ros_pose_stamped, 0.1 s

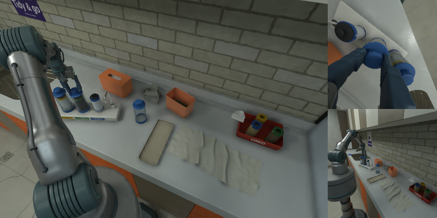R 387 563 206, -1 0 -100, -75 66 1, 40. Base. Camera 49 -263 901, 56 33 -76, 53 -85 1
pose: {position: {x: 0.3873, y: 0.5632, z: 0.2064}, orientation: {x: 0.413, y: -0.911, z: -0.001, w: 0.005}}
gripper: {position: 0.0402}
base: {forward: 0.0000, left: 0.0000, turn_left: 0.000}

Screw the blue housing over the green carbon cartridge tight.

pose: {position: {x: 0.3923, y: 0.5662, z: 0.2057}, orientation: {x: 0.292, y: -0.956, z: 0.001, w: 0.000}}
gripper: {position: 0.0307}
base: {forward: 0.0001, left: -0.0001, turn_left: 0.000}
